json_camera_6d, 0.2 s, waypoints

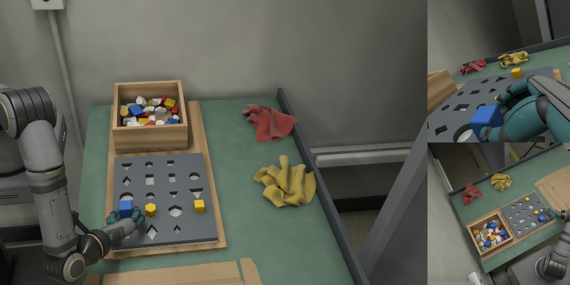R -216 169 1031, -12 -31 94, 99 -7 10, 26, tips 12 21 104, 18 59 105, 3 59 105. Base. Camera 897, 5 -74 -67
{"arm": {"position": [-0.216, 0.169, 1.031], "rotation": [-0.039, -0.948, -0.316, 0.992, -0.075, 0.100], "gripper": 0.026, "thumb": [0.012, 0.021, 0.104], "index": [0.018, 0.059, 0.105], "middle": [0.003, 0.059, 0.105]}, "base": [0.000, 0.000, 0.000]}

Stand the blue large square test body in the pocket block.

{"arm": {"position": [-0.219, 0.170, 1.033], "rotation": [-0.032, -0.944, -0.330, 0.992, -0.069, 0.101], "gripper": 0.011, "thumb": [0.014, 0.031, 0.102], "index": [0.017, 0.054, 0.104], "middle": [0.004, 0.055, 0.104]}, "base": [0.000, 0.000, 0.000]}
